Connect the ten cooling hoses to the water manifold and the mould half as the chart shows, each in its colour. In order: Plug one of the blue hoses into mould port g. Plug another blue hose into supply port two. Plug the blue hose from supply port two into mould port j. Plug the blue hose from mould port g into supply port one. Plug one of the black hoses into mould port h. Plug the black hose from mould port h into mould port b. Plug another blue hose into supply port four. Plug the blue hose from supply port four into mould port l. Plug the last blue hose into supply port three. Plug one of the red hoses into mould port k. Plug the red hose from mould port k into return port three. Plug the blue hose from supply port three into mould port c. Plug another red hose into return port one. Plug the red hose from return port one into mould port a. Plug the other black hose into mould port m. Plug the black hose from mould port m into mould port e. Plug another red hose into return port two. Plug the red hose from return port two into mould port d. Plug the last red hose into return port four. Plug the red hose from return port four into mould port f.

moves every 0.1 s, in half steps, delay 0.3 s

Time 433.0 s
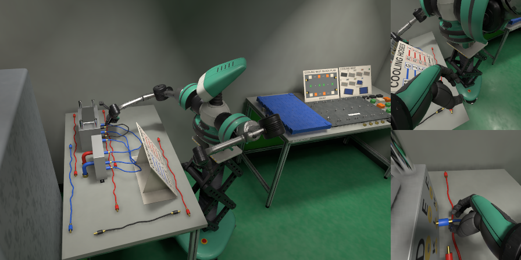C534 R365796690450587495516515598018t515530625i524563626m506563626r490540566l479539559e461733698 L537739513541591502525491403029t515475624i524431625m507432625r490460566l479461560e595666506

Ri500494500m500494499
Ri500494500m500494500
Ri500494500m500494500
Ri499494499m500494499
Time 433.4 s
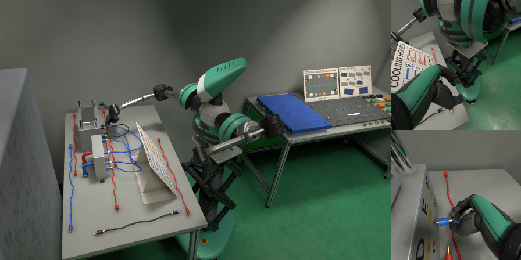C534 R365796690450587495516515598011t515530625i524556626m506557626r490540566l479539560e461733698 L537739513541591502525491403029t515475624i524431625m507432625r490460566l479461560e595666506

Ri499494499m500493499
Ri499497499m500493499
Rt501506499m500497498
Rt502513497i499496498m499495496r500500499l500500499
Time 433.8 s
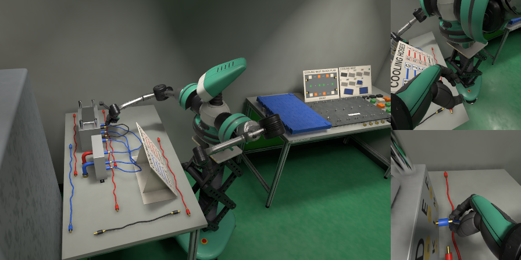C534 R365796690450587495516515598007t514529625i524550626m507553626r490540566l479539560e461733698 L537739513541591502525491403029t515475624i524431625m507432625r490460566l479461560e595666506

Rt502518495i498493497m499493495r500500497l501500497
Rt503519495m499491496
Rt502514496i498495498m499494497r500500497l501501497
Rt502511498i499497499m499496498r500500497l501501497
